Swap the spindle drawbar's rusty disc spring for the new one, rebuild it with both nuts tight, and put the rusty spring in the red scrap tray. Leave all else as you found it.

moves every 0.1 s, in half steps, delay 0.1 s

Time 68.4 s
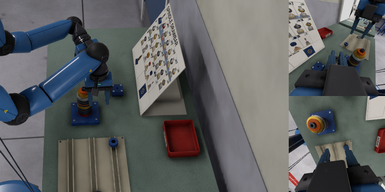C546 R474786522500600500599500513049e416742468 L474789565553534423418500443014e384753559

R454490559
R455494555
R458496550
R465510539
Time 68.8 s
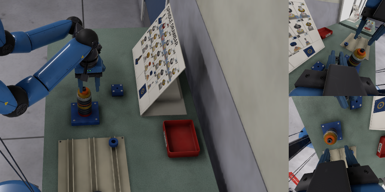C546 R464784535500600500599500513049e413740474 L474789565553534423418500443014e384753558

R474522528
R486524515
R495522504
R500518500
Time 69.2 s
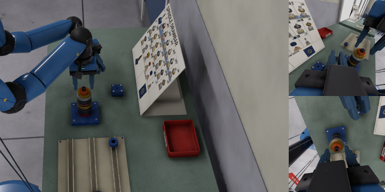C546 R459788540500600500599500513049e411740477 L474789565553534423418500443014e384753558

R498512501
R498510501
R499508498
R499506498
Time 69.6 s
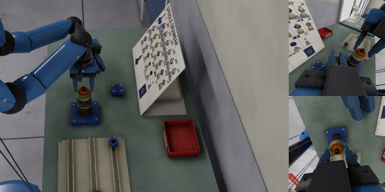C546 R459791540500600500599500513049e411740477 L474789565553534423418500443014e384753558

R499504498
hold
hold
hold
hold
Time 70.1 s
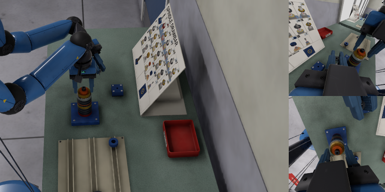C546 R459792540500600500599500513049e411740477 L474789565553534423418500443014e384753558

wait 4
R500500500
R501502502500500500460
R501500502500500500460
R500500500500500500460
R500498500500500500460
